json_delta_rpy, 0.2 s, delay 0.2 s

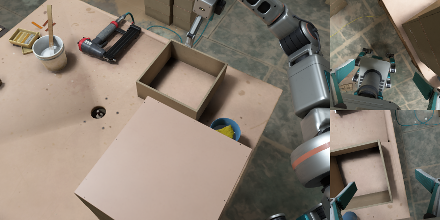R 307 -832 191, 8 -11 -99, -71 -71 2, 144. L 427 -53 258, -7 0 -100, 1 -100 0, 144. Camera 613 -97 945, -12 -51 -85, -97 24 0

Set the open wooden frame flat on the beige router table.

{}
